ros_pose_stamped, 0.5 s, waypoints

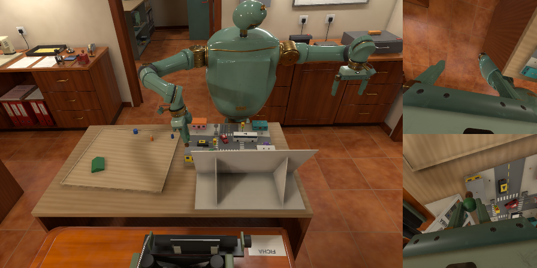R 545 -281 159, 3 17 -99, -99 13 -1, 28. L 340 458 243, 0 0 -100, 0 -100 0, 110. Base. Camera 1379 -170 812, -79 -4 -61, -2 100 -4
right_pose: {position: {x: 0.5450, y: -0.2806, z: 0.1592}, orientation: {x: -0.657, y: 0.749, z: 0.052, w: 0.068}}
right_gripper: {position: 0.0281}
left_pose: {position: {x: 0.3397, y: 0.4576, z: 0.2428}, orientation: {x: 1.000, y: 0.000, z: -0.001, w: 0.000}}
left_gripper: {position: 0.1100}
base: {forward: 0.0000, left: 0.0000, turn_left: 0.000}

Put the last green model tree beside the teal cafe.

right_pose: {position: {x: 0.4530, y: -0.1051, z: 0.1581}, orientation: {x: -0.795, y: 0.600, z: 0.070, w: 0.052}}
right_gripper: {position: 0.0190}
left_pose: {position: {x: 0.3397, y: 0.4577, z: 0.2427}, orientation: {x: 1.000, y: 0.000, z: 0.000, w: 0.000}}
base: {forward: 0.0000, left: 0.0001, turn_left: 0.000}
